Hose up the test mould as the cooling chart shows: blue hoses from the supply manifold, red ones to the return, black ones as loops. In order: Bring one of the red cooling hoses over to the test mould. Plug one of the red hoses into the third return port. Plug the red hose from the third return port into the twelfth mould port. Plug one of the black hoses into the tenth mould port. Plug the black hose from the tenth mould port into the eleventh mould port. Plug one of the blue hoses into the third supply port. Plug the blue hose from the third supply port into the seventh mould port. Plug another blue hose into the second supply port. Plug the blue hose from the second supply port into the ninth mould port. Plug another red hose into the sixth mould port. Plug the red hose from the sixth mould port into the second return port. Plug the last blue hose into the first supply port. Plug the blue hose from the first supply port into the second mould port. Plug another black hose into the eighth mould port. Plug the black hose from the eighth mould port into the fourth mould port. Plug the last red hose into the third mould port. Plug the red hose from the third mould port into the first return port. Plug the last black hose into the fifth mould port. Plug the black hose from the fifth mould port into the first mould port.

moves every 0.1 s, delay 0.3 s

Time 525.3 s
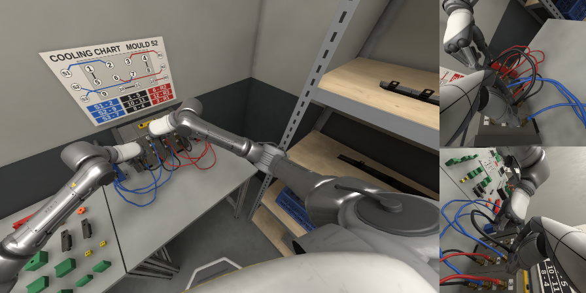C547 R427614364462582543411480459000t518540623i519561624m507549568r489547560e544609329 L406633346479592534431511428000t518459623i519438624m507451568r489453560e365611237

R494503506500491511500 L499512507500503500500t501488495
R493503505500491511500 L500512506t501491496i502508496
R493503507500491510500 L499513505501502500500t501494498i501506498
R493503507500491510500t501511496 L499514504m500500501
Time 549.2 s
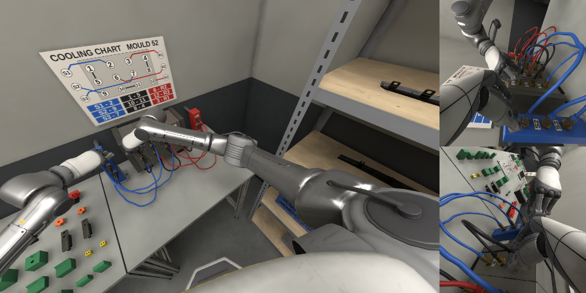C547 R399631360474588539416499446000t518540623i519561625m507548567r489546560e514596329 L374625339468567567428529437007t517466622i518432624m507453580r489457571e360609206

Rt503522489i505478486m500500501
R502498498t501514493i503487491m500499504r500499503
R502499499t500501498i501500497m499500508r500499507
R502498499500500500500t499493499i499507499m499499511r500498510
Rt499492500i499508500r500498508
Rt498492500i498507501m500499504
Rt499497500i499502500m500500502
hold
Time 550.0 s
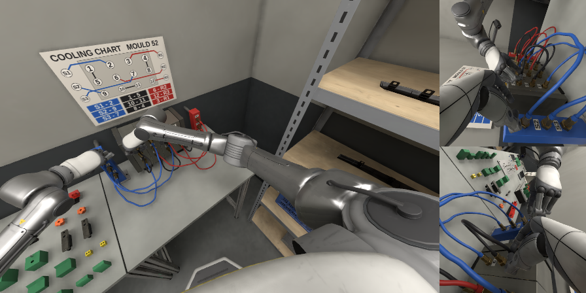C547 R399631360474588539416499446000t518539622i519563623m507548575r489545567e514596330 L374625339468567567428529437007t517466622i518432624m507453580r489457571e359609206

R501499499t500501500i500499500
hold
hold
R503492498t500497500i500502500 L500496497t500503500i500498500
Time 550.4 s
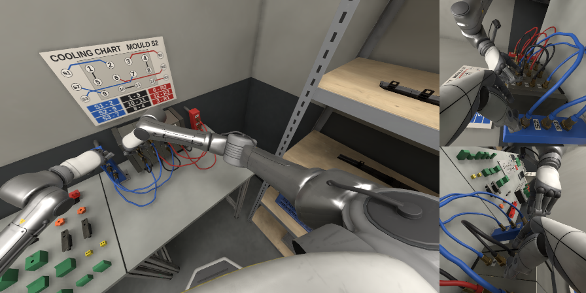C547 R399631360474588539416500446010t517532622i518569624m507547580r489543571e513596330 L374625339468567567428529437007t517466622i518432624m507453580r489457571e359609207

R504485497t499494500i499506500 L498493495t499506500i499494500
R506478497t499491500i499509500 L497488492t499509500i499491500
R508474498t498489500i498510499 L497486491t498511500i498490500
R512473500500501500500t498489503i499511502 L497485490t498511501i499489501
R516476503500502500500t498490505i499511506 L496484490500499500500t498511505i499489505
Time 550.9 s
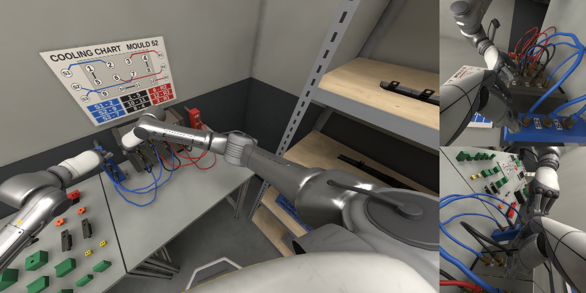C547 R399629360474588539416499446013t516530622i518572624m507547580r489543571e514595330 L373624338468567567428529437011t517469622i518430624m507453581r489457571e359608206

R521479507499503500500t497486509i500507508 L496485489499498500500t498511508i500489508
R524480508499503500500t497489509i500507509 L497485489499498500500t497513510i500493509
R526482509500503500500t497489506i500511506 L497485490499497501500t497510506i500492506
R527483509500503499500t499493502i500512503 L497485490499496501500t498510503i500490503
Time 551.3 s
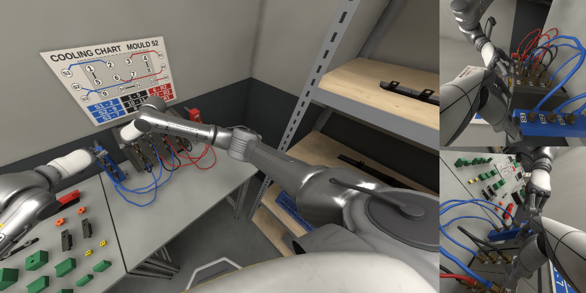C547 R404619360475588540415500447033t514517625i516586627m506547580r489543571e518592334 L371618335468567567428529436031t514482624i516416626m507453581r489457571e356603202

R526483509500503499500t498492500i500512500 L498486489498495500500t499508501i500488501
R526483509t498489499i500510499 L498486489498495500500t498509500i500488500
R525483509500503500500i501509499 L498485488498495501500t498510499i500490499
R525483509499503500500t499493499 L498486487498495501500t499509499i501493499
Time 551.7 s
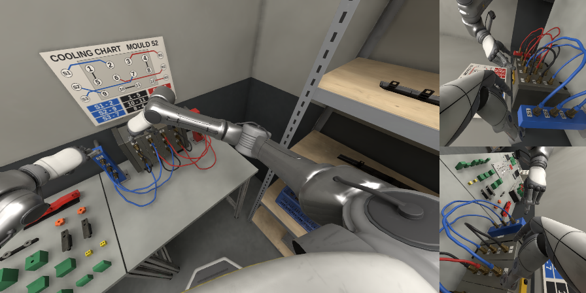C547 R413611364476588540413499451054t511503634i516600636m506547580r489543571e526591337 L369613331465568565431528433051t511496634i516403635m507453581r489457571e354600199

R523485507499503500500 L498487489498495501500i500497499
R520486506 L499489491499495501500i500499500
R515489505500502499500t500499500 L500491494499496501500
R511492503 L500494495499497500500
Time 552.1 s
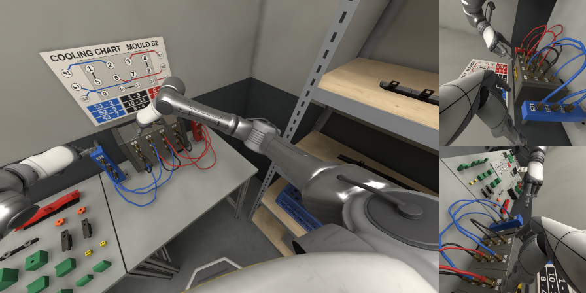C547 R423605368478589541411500454071t509492633i517612634m506547580r489543571e534589340 L367607326460569560436526428071t509508633i516389635m507453581r489457571e354598197

R507495501
hold
hold
hold
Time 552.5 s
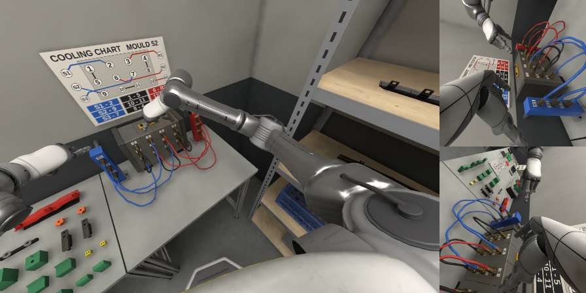C547 R429601370480589541410500456074t509490633i517612634m506547580r489543571e538587341 L366604323456570556440524424074t509510633i516388634m507453581r489457571e353597196

hold
L502498499
L503498500
hold
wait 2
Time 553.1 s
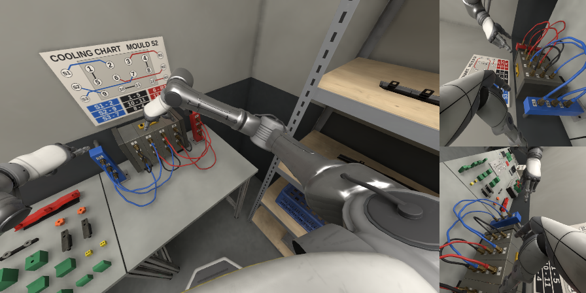C547 R430600371480589541410500456074t509490633i517612634m506547580r489543571e539587341 L366604323456570556440524423074t509510633i516388634m507453581r489457571e353597196

B496500500
B486500500
B471500500
B457500499
B445500499
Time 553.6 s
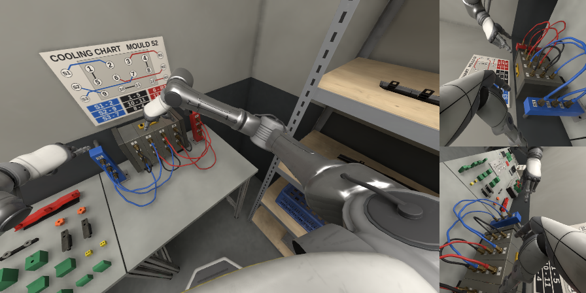C547 R430600370480589541410500456074t509490633i517612634m506547580r489543571e539586341 L367604323456570556440524423074t509510633i516388634m507453581r489457571e353597196

B439500499
B438500500
B443500500
B451500500
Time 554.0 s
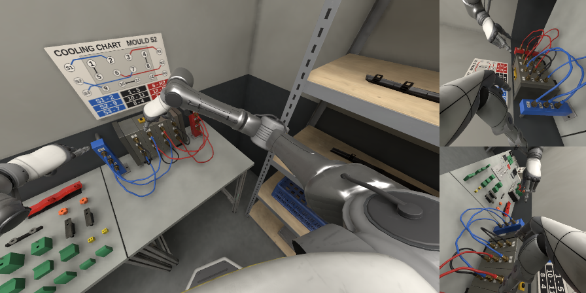C547 R430600369480589541410500456074t509490633i517612634m506547580r489543571e540586340 L367604322456570556440524423074t509510633i516388634m507453581r489457571e354597194

B463500499
B478500499
hold
hold
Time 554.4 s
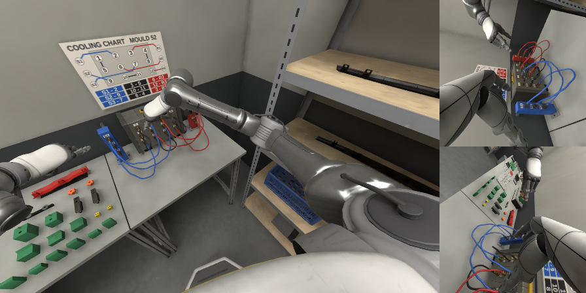C546 R430600371480589541410500456074t509490633i517612634m506547580r489543571e538587343 L366603324456570556440524424074t509510633i516388634m507453581r489457571e353597199

hold
hold
hold
hold
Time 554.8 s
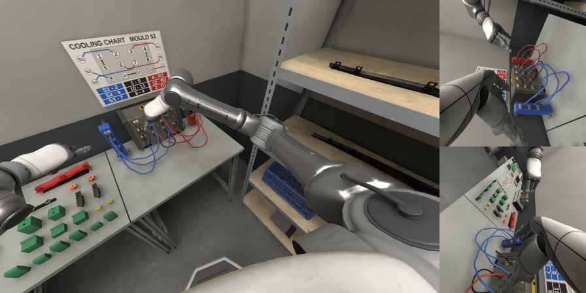C547 R430600371480589541410500456074t509490633i517612634m506547580r489543571e538587342 L366604324456570556440524423074t509510633i516388634m507453581r489457571e353597198

hold
hold
hold
hold
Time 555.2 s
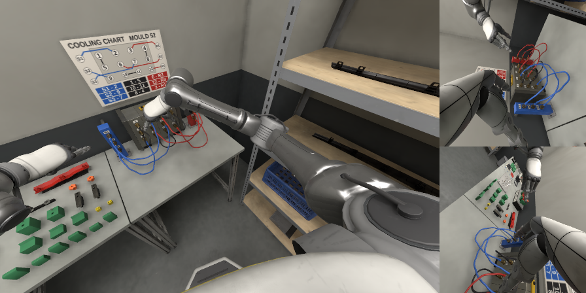C547 R430600370480589541410500456074t509490633i517612634m506547580r489543571e539587342 L367603323456570556440524424074t509510633i516388634m507453581r489457571e353597197

hold
hold
hold
hold
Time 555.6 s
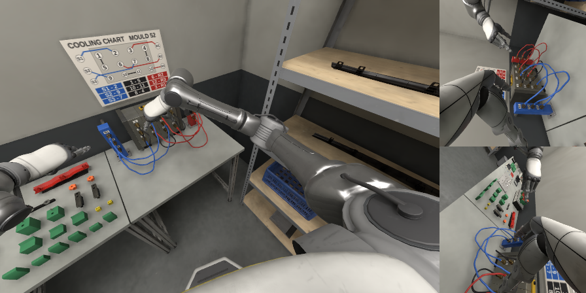C547 R430600371480589541410500456074t509490633i517612634m506547580r489543571e539587341 L367604323456570556440524423074t509510633i516388634m507453581r489457571e353597196

hold
hold
hold
hold
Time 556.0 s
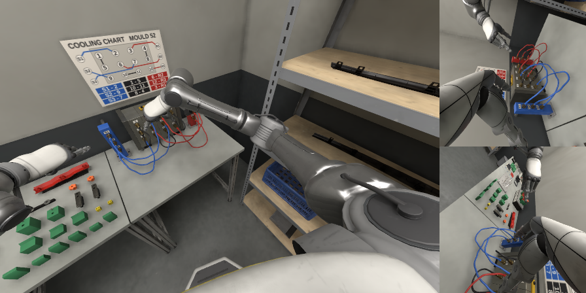C547 R430600371480589541410500456074t509490633i517612634m506547580r489543571e539587341 L367604323456570556440524423074t509510633i516388634m507453581r489457571e353597197

hold
hold
hold
hold
